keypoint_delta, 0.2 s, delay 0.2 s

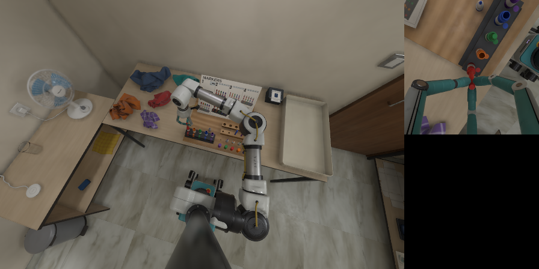R -104 827 399, 0 100 0, -26 0 -97, 5, tips 0 -8 198, 7 5 199, -8 5 199. Base. Camera 998, 0 93 36, 100 0 0

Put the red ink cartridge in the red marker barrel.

R499550500503499509498499493t500516494i478487489m521488490 B500500500
